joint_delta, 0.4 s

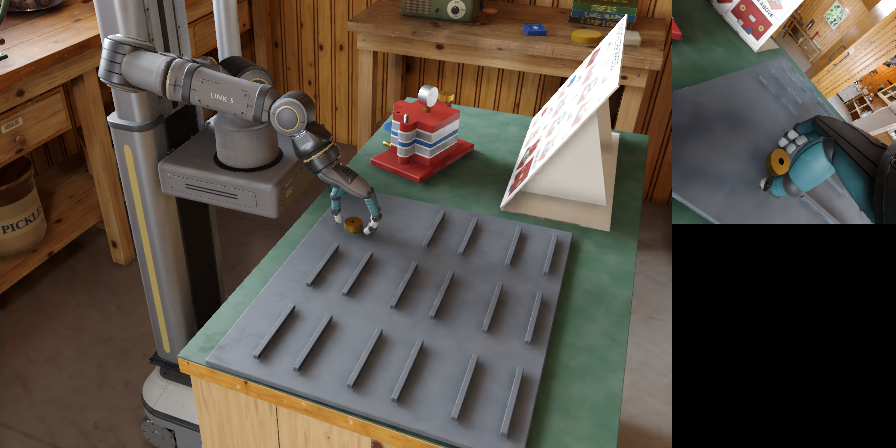R joints -60 -66 -84 129 -77 43 16, 385 -207 27, 0 0 -100, 100 -7 0, 45, tips 13 11 104, 18 68 105, 3 68 105. Torso joints 488. Base. Camera 728 -1112 657, -32 77 -55, 92 38 -1

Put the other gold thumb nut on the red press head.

R500500500500500500500476t500513500i500487500m500486500 B500500500
